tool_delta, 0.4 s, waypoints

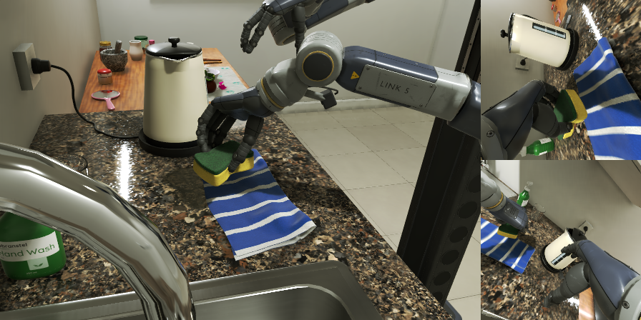R 78 189 837, -14 99 -3, -96 -14 -24, 96, tips 15 -12 123, 21 105 125, 4 106 125, -13 107 122, -28 104 102. L -21 326 614, -40 86 -30, 61 0 -80, 39, tips 16 -16 125, 21 -71 126, 4 -69 126, -13 -64 122, -28 -64 109. Camera 413, 2 48 88, 100 -3 0

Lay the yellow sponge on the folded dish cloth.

R500500500t500500500i500502500m500500500l500500501 L556523527497501495485t499491499i500504499m500503499r500502499l500500500
